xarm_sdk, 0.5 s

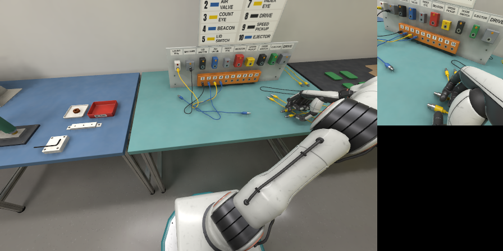R 471 -474 866, -4 37 -93, 100 10 0, 12, tips 24 43 155, 25 91 157, 9 61 105, -14 57 94, -30 55 84. Base. Head -8 49. Camera 18 143 1386, 65 -9 -75, -14 -99 0
arm.set_servo_cartesian([470.7, -474.2, 866.3, -179.9, -22.0, 95.4])
arm.set_gripper_position(77)
arm.move_thumb(24.1, 42.5, 154.6)
arm.move_index(25.0, 90.9, 156.5)
arm.move_middle(8.8, 61.4, 105.5)
arm.move_ring(-14.0, 56.9, 94.0)
arm.move_little(-30.0, 55.3, 84.3)
base.move(0.0, 0.0, 0.0)
head.move(-7.8, 48.6)

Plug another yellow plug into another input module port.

arm.set_servo_cartesian([464.4, -475.6, 855.8, -179.9, -22.1, 95.9])
arm.move_thumb(23.9, 42.5, 154.9)
arm.move_index(24.5, 91.2, 156.5)
arm.move_middle(9.3, 61.3, 105.0)
arm.move_ring(-14.1, 56.9, 94.0)
arm.move_little(-29.7, 55.2, 84.3)
base.move(0.0, 0.2, 0.0)
head.move(-7.6, 48.6)
